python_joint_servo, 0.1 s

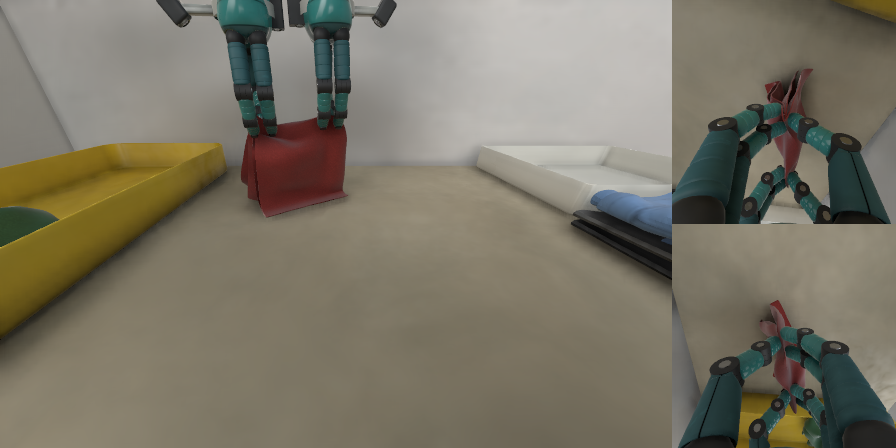R joints 118 33 -73 72 93 -95 -125, 560 10 129, 1 -2 -100, -98 -18 -1, 0, tips 0 -11 146, 12 4 146, -12 7 146. L joints 108 52 -65 94 92 -96 -102, 534 100 122, 1 -2 -100, 98 21 0, 1, tips 0 12 144, 12 -10 145, -12 -3 146. Torso joints 387. Base. Head 0 29. Camera 187 0 158, 88 0 -48, 0 -100 0
right.servo_j([2.062, 0.571, -1.274, 1.260, 1.628, -1.650, -2.180])
right.gripper.move(0.000)
right.move_thumb(0.000, -0.011, 0.146)
right.move_index(0.012, 0.004, 0.146)
right.move_middle(-0.012, 0.007, 0.146)
left.servo_j([1.879, 0.908, -1.133, 1.635, 1.601, -1.674, -1.783])
left.gripper.move(0.001)
left.move_thumb(0.000, 0.012, 0.144)
left.move_index(0.012, -0.010, 0.145)
left.move_middle(-0.012, -0.003, 0.146)
torso.move(0.387)
base.move(0.000, 0.000, 0.000)
head.move(0.002, 0.500)

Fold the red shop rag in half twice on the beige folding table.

right.servo_j([2.055, 0.588, -1.271, 1.304, 1.631, -1.651, -2.154])
right.move_thumb(0.000, 0.001, 0.140)
right.move_index(0.012, -0.006, 0.142)
right.move_middle(-0.012, -0.001, 0.143)
left.servo_j([1.873, 0.909, -1.133, 1.663, 1.601, -1.673, -1.758])
left.gripper.move(0.000)
left.move_thumb(0.000, -0.008, 0.133)
left.move_index(0.012, 0.002, 0.139)
left.move_middle(-0.012, 0.014, 0.138)
head.move(0.002, 0.501)
